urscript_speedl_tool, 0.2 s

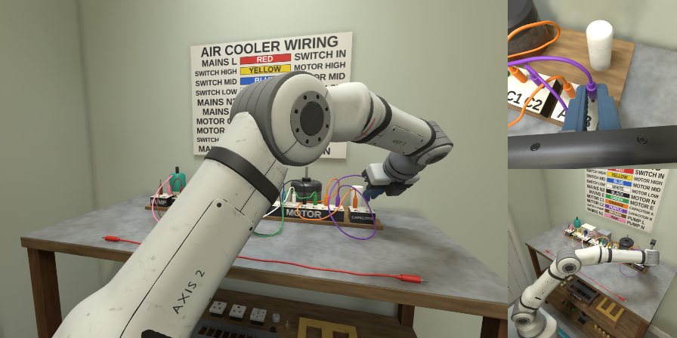R 318 161 672, -10 65 76, 99 0 13, 10. Camera 248, 0 14 99, 100 0 0

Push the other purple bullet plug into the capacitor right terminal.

speedl(in_tool([-0.010, -0.003, 0.021, 0.00, 0.00, 0.00]), a=5)
rq_move(255)
